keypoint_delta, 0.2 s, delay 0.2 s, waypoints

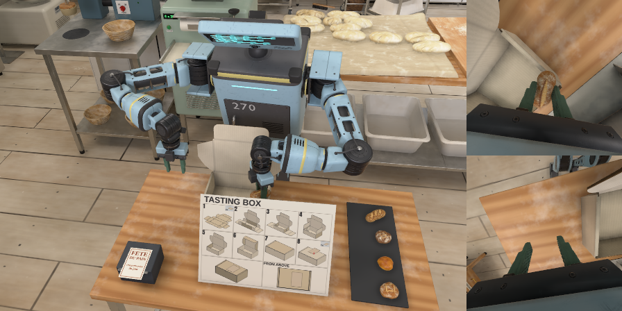R -265 1031 1155, 0 100 0, 99 0 -17, 50. L 62 1047 1028, 0 100 0, 34 0 -94, 30. Base. Camera 1164, -3 64 77, 100 4 0

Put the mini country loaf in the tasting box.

R500500500495500501504500499 L390508529480500503517499499 B500500500
